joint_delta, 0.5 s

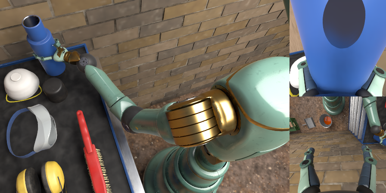R joints 130 -2 -83 54 121 -115 -25, 354 60 1387, 0 0 -100, 0 100 0, 83, tips 0 -50 96, 0 49 97. L joints 26 16 17 77 117 31 -25, 502 476 1091, 64 77 4, 77 -64 0, 62, tips 0 41 92, 0 -32 96. Torso joints 505. Camera -103 346 1741, 42 -19 -89, -35 -94 4

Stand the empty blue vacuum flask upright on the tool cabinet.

R500499500499500500499500 L501500500499502500499522t500509504i500485500
